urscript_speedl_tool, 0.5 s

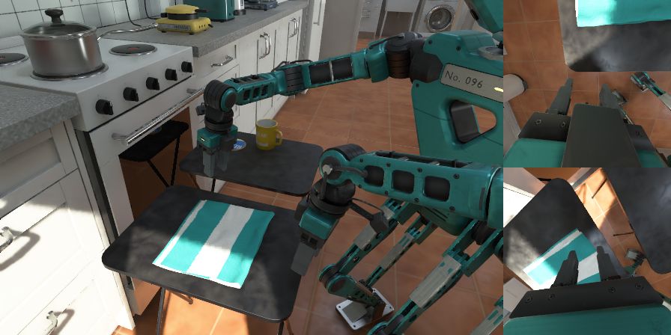R -91 459 725, -10 99 7, 69 2 73, 36. L 111 467 421, -19 98 -3, 52 13 84, 52. Camera 1160, 1 53 85, 100 -1 0

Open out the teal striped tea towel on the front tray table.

speedl(in_tool([-0.004, -0.051, 0.071, 0.07, 0.12, -0.67]), a=5) # right
rq_move(157) # right
speedl(in_tool([0.016, -0.024, -0.018, -0.20, -0.27, -0.42]), a=5) # left
rq_move(113) # left
